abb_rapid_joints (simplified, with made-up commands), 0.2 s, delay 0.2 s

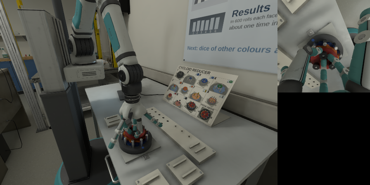R joints 65 38 117 0 25 -170, 254 -410 84, 0 0 -100, -25 97 0, 22, tips 0 -19 147, 113 -36 129, 11 15 148, -11 15 147, -112 -36 130. Torso joints 671. Base. Camera 162 -835 436, 25 90 -37, 96 -28 -3
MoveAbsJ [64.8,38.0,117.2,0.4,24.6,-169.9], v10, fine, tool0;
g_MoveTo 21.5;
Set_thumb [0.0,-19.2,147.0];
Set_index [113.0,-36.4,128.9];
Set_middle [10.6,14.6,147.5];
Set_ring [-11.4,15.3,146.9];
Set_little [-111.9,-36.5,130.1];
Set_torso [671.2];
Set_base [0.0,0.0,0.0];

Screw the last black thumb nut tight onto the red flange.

MoveAbsJ [64.6,38.1,117.3,-0.4,24.3,-165.8], v20, fine, tool0;
g_MoveTo 3.3;
Set_thumb [0.0,5.3,131.6];
Set_index [103.9,-33.6,136.7];
Set_middle [-2.6,-3.5,134.0];
Set_ring [0.8,-1.0,134.5];
Set_little [-102.8,-33.1,137.7];
Set_base [0.1,0.0,0.0];
